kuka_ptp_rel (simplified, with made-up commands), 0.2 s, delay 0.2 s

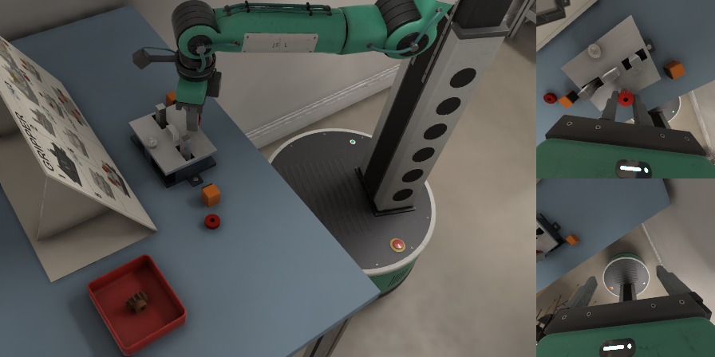R joints 19 7 -33 104 18 -115 38, 495 -80 217, 0 0 -100, 0 -100 0, 110. L joints 12 -6 0 83 -6 -95 160, 546 205 74, -1 0 -100, -35 -94 0, 27. Torso joints 945. Base. Camera 692 951 889, -24 -57 -79, -96 25 12

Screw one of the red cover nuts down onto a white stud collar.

R: PTP_REL {A1 -0.02, A2 0.01, A3 0.00, A4 0.06, A5 0.00, A6 -0.02, A7 0.01}
L: PTP_REL {A1 0.39, A2 5.39, A3 -6.55, A4 0.20, A5 6.60, A6 -0.16, A7 -18.75}
L: GRIP(0.4)
